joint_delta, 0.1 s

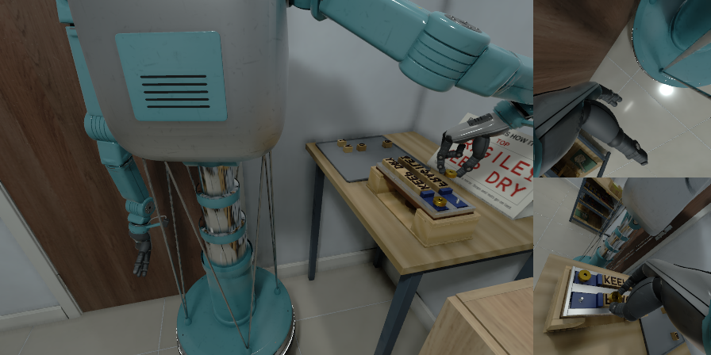R joints -60 34 66 72 97 -107 -138, -63 -574 937, 0 6 -100, 31 95 6, 9, tips 16 29 124, 15 62 125, 7 45 62. L joints -9 4 -8 23 -6 -31 28, -74 279 542, -82 -3 -57, -54 -29 79, 96, tips 15 12 123, 21 -106 124, 4 -106 125. Torso joints 418. Base. Camera -648 -204 1268, 85 8 -52, 8 -100 -3

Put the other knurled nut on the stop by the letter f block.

R475515487464474477382491t501514496i502486496m500500500 Lt500500500 B500500500
